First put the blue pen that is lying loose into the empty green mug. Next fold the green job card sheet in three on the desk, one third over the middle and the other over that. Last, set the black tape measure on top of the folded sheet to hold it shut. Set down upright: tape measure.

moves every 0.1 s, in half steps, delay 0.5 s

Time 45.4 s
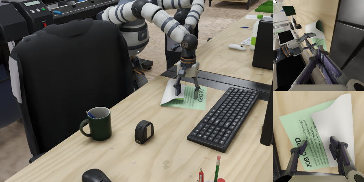C528 R547644514500600500419500558069e503561557 L555627563484548414533585541000e587571669

R461506487501564502500
R459506489500562500500
R458506494500562500500
R458506498501564502500
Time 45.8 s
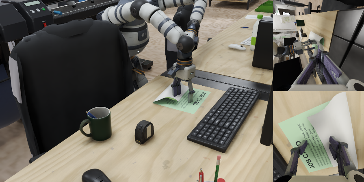C528 R543644510500600500444500583069e502560556 L553624573465546418521589541000e590568677

R457506503501564502500
R456506507501562502500
R456506513501562502500
R457506517501562502500
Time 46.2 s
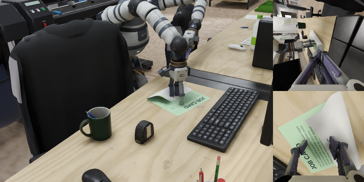C528 R535644508501600500486500599069e499556556 L553623574462546420520589541000e590567679

R458506519501564502500
R461506522501564502500
R462506526501562502500e511478522
R465506529501562502500
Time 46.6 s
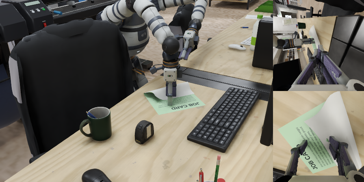C528 R528644509501600500526500597069e497551557 L553623574462546420520589541000e590567679

R466506533502562501500
R469506536502562501500
R472506538502562501500
R475506541502564501500
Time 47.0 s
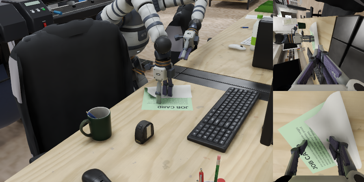C528 R521644512501600499562500578069e497545561 L553623574462546420520589541000e590567679

R482506543502564501500
R484506544502564501500
R489506545502562501500
R491506547502562501500
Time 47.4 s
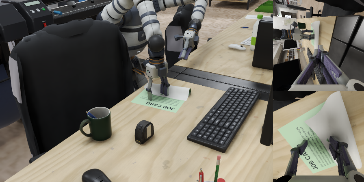C528 R516644518501600499585500552069e497542564 L553623574462546420520589541000e591567679

R495506547502562501500
R500506548502562501500
R504506547502562501500
R507506546502562501500
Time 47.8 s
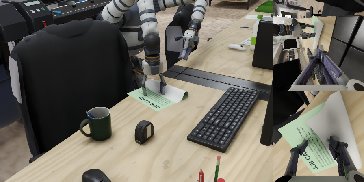C528 R512644525501600499599499513069e500538570 L553623574462546420520589541000e591567679

R513506544502564501500e536508543
R516506541502560499500e537510545
R517506535502550499500e530510539
R512506526502538499500e521508527
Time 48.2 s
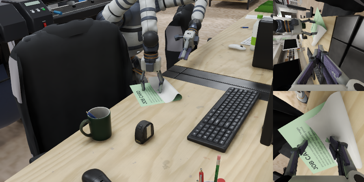C528 R511644534500600499595499469069e504536579 L553623574462546420520589541000e591567679

R509506516502522501500e512506513
Re507506504
R503506503
hold
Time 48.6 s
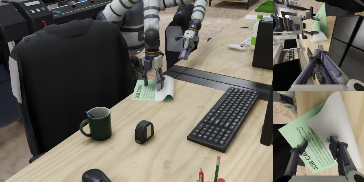C528 R513644542500600499576499435069e510536587 L553623574462546420520589541000e590567679

hold
L475512472500498500500
L450524446500494500500
L429532430500492500500
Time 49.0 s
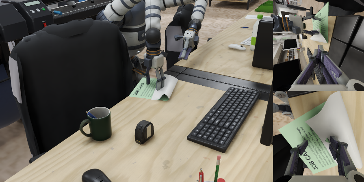C528 R514644543500600499569499428069e511537589 L553623574462546420520589541000e590567679

L431534431500492500500
L440542439498492501500
L451552448
L468564464498496501500
L482568476
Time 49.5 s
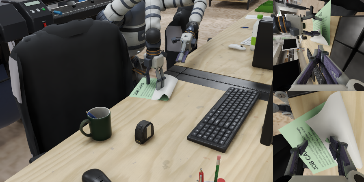C528 R514644543500600500569499428069e511537589 L547626568463546419519589542000e589569674

L494560487500498500500
L497548490
L499526496
hold
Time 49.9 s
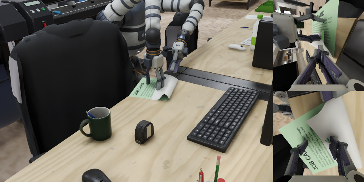C528 R514644543500600499569499428069e511537589 L536636557466545417517589542000e583583660

hold
hold
hold
hold
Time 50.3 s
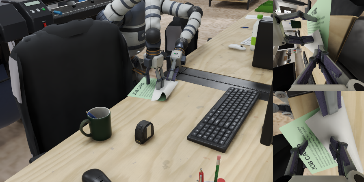C528 R514644544500600499569499427069e511537589 L535643555467545417517590541000e582590658

L500508500
hold
R502506501502498501540
R499500502509494508540
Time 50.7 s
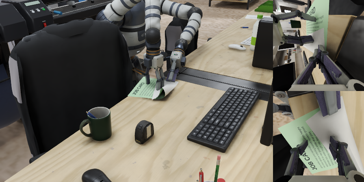C528 R514644543500600499569499428069e511537589 L535644555467544417516590541000e582592659

R493488504520488517540e507514489
R480484504524476524540e505516482
R467488502522466525536
R456500501514458519500
R455508497508456512500
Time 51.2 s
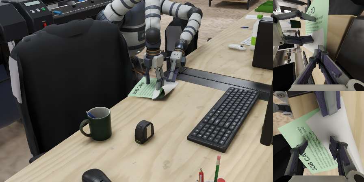C528 R514644544499600500569500428070e511537589 L535644555467544417517590541000e582592659

R465508494504462505500
R478508490500470500500
R491504492499482498500
hold
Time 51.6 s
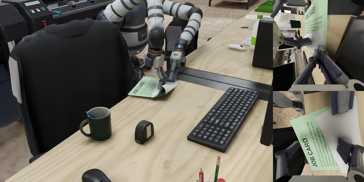C528 R508642544484598511580520444117e512539586 L535644555467544417517590541000e582592659

hold
R500504500499500498500
R500518500495500489500
R498530501489500478500
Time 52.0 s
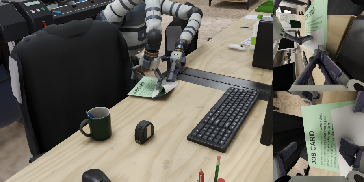C528 R503643543481598508590521462120e510538584 L535644555467544417517590541000e582592659

R498534499484500469500
R498532499485500463500
R499532498484502461500
R499532498484502461500
